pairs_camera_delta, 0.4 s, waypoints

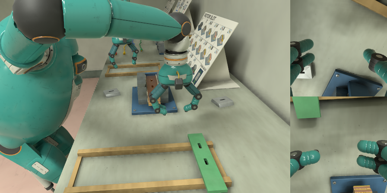R 86 44 660, 5 90 43, -100 6 -2, 48, tips 0 -33 129, 12 32 131, -12 32 131. L -94 -154 1056, 5 90 43, 93 -21 32, 72, tips 0 46 145, 12 -44 147, -12 -44 147. Base. Camera 401, -5 -90 -43

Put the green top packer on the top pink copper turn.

R: position x=+10 y=+5 z=-21 rotation rx=-0.2 ry=-0.1 rz=-0.1 thumb thumb_x=+0 thumb_y=+0 thumb_z=+0 index index_x=+0 index_y=+0 index_z=+0 middle middle_x=+0 middle_y=+0 middle_z=+0 | L: position x=+0 y=+0 z=+0 grip=+1 thumb thumb_x=+0 thumb_y=+0 thumb_z=+0 index index_x=+0 index_y=+0 index_z=+0 middle middle_x=+0 middle_y=+0 middle_z=+0 | base forward=+0 left=+0 turn_left=+0.0
